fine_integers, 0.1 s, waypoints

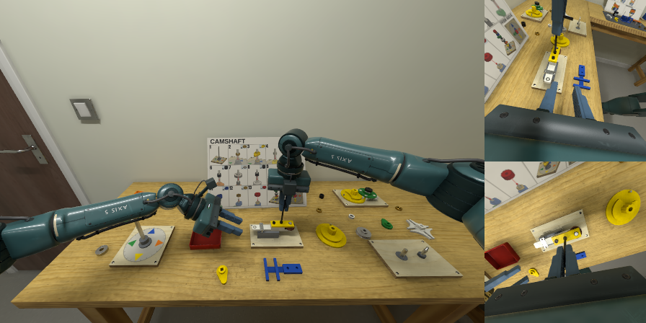R 500 -134 959, -1 0 -100, -13 -99 0, 4. L 457 8 925, 0 -85 -53, -100 0 0, 30. Base. Camera 121 -1 1313, 89 -1 -46, -1 -100 0
49992,-13434,95926,-31340,2104,221,438,45713,839,92472,16055,-16099,8919,2958,0,0,0

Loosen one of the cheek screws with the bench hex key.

49992,-13458,95661,-31370,1991,226,45,45721,836,92462,16056,-16098,8917,2958,-24,3,-1
